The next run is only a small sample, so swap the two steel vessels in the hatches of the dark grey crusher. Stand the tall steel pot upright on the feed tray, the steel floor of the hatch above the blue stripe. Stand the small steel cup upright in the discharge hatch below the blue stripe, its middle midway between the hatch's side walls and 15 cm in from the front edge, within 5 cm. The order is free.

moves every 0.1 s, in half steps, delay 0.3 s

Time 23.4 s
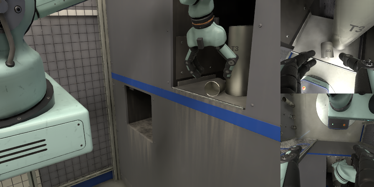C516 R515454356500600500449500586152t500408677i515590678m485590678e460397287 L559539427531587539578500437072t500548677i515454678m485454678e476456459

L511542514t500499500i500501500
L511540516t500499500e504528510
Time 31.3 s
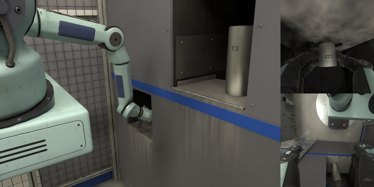C516 R515454356500600500449500586152t500408677i515590678m485590678e460397287 L520629545559550564427500568047t500535676i515466678m485466677e468510480

hold
hold
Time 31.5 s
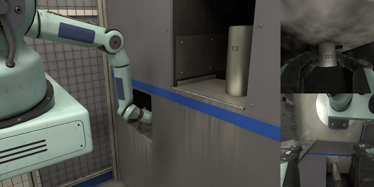C516 R515454356500600500449500586152t500408677i515590678m485590678e460397287 L520631546559550564426500568047t500535676i515466678m485466677e467512480

hold
L500504500
L500506500
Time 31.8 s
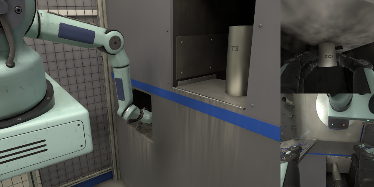C516 R515454356500600500449500586152t500408677i515590678m485590678e460397287 L520631545559550564426500568047t500535676i515466678m485466677e467512480

L500508500
L500508500
hold
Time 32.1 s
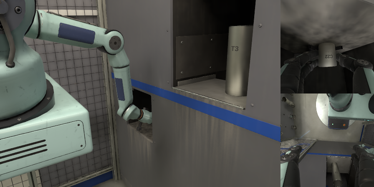C516 R515454356500600500449500586152t500408677i515590678m485590678e460397287 L520631545559550564426500568047t500535676i515466678m485466677e467512480

L500502500
hold
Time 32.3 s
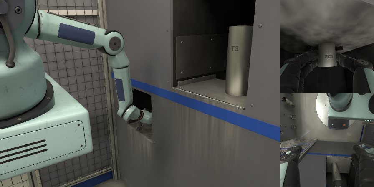C516 R515454356500600500449500586152t500408677i515590678m485590678e460397287 L520632546559550564426500568047t500535676i515466678m485466677e467513480

hold
hold
hold
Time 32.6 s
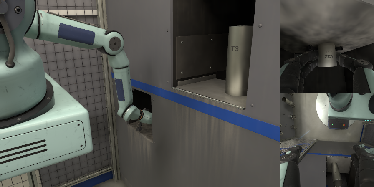C516 R515454356500600500449500586152t500408677i515590678m485590678e460397287 L520631546559550564426500568047t500535676i515466678m485466677e467513480

hold
Lt500487497i500512497m500509498
L500500500t500496499i500504499m500503499
Lt500501500i500499500m500499500
L500498500
Li500499500m500499500
Lt500501500i500499500m500499500
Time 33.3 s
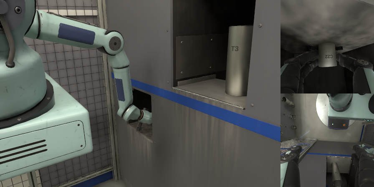C516 R515454356500600500449500586152t500408677i515590678m485590678e460397287 L520631545559550564426500568049t500536676i515465678m485465678e467513480

L500500500t500503500i500497500m500497500
Lt500507500i500493500m500493500
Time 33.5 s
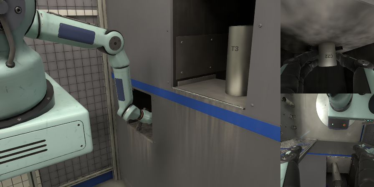C516 R515454356500600500449500586152t500408677i515590678m485590678e460397287 L520631545559550564426500568051t500537676i515464678m485464678e467512480

Lt500509500i500491500m500491500
hold
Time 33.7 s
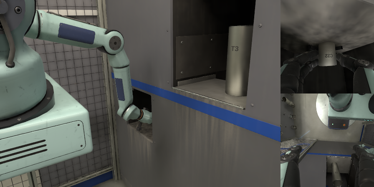C516 R515454356500600500449500586152t500408677i515590678m485590678e460397287 L520631546559550564426500568054t500539676i515462678m485463678e467512480

hold
L488498490
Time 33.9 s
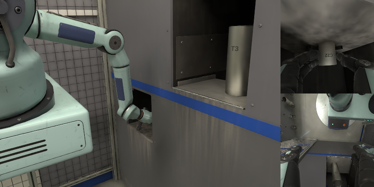C516 R515454356500600500449500586152t500408677i515590678m485590678e460397287 L520631545559550564426500568063t500543676i515458678m485459678e467512480

L477494475t500504500i500496500m500495500
L462486457t500507500i500493500m500492500
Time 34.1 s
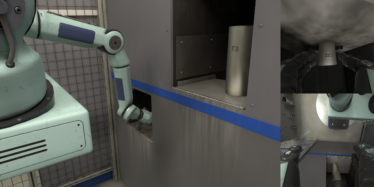C516 R515454356500600500449500586152t500408677i515590678m485590678e460397287 L520631545559550564426500568069t500547676i515455678m485456678e467512480

L448480442t500510500i500490500m500489500
L435476430t500511500i500489500m500489500
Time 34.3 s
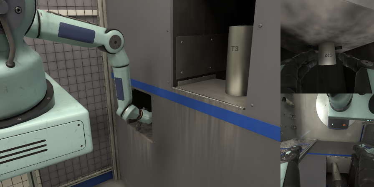C516 R515454356500600500449500586152t500408677i515590678m485590678e460397287 L517630542559550564426500568073t500549676i515453678m485453678e468510480

L429474423t500512500i500488500m500489500
L427474421t500510500i500489500m500490500
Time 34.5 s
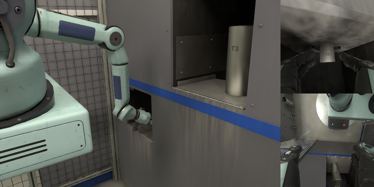C516 R515454356500600500449500586152t500408677i515590678m485590678e460397287 L512628537559550564426500568083t500553676i515448678m485448678e468506480

L429476421i500493500
L435478428
